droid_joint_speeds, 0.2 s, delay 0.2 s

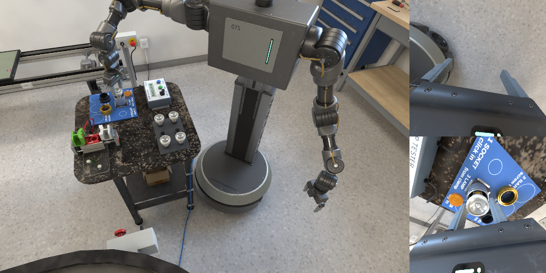R joints 85 95 -116 102 -60 -10 1, 266 -644 857, 1 -6 -100, 100 8 0, 49. L joints -18 14 29 65 -34 -51 -48, 180 490 518, 0 0 -100, 77 64 0, 110. Torso joints 790. Base. Camera 968 245 1730, -57 -29 -77, -47 88 2

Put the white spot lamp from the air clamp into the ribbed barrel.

[0.00, 0.00, 0.00, 0.00, 0.00, 0.00, 0.00, 0.60, 0.00, 0.00, 0.00, 0.00, 0.00, 0.00, 0.00, 0.00, 0.000, 0.000, 0.000, 0.00]
